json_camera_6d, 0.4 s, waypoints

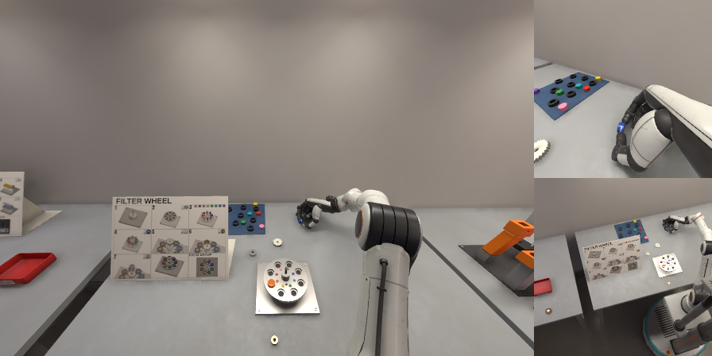R 168 229 911, -58 79 20, -31 -45 84, 9, tips 24 44 154, 25 86 156, 9 61 103, -14 57 92, -30 56 83. Base. Camera 629, 0 -88 -47
{"arm": {"position": [0.168, 0.229, 0.911], "rotation": [-0.753, -0.424, -0.503, -0.310, -0.446, 0.840], "gripper": 0.009, "thumb": [0.024, 0.044, 0.154], "index": [0.025, 0.086, 0.156], "middle": [0.009, 0.061, 0.103], "ring": [-0.014, 0.057, 0.092], "little": [-0.030, 0.056, 0.083]}, "base": [0.000, 0.000, 0.000]}

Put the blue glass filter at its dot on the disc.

{"arm": {"position": [0.168, 0.220, 0.906], "rotation": [-0.750, -0.429, -0.503, -0.309, -0.445, 0.841], "gripper": 0.000, "thumb": [0.025, 0.047, 0.154], "index": [0.026, 0.083, 0.155], "middle": [0.009, 0.061, 0.095], "ring": [-0.014, 0.057, 0.085], "little": [-0.030, 0.057, 0.077]}, "base": [0.000, 0.000, 0.000]}
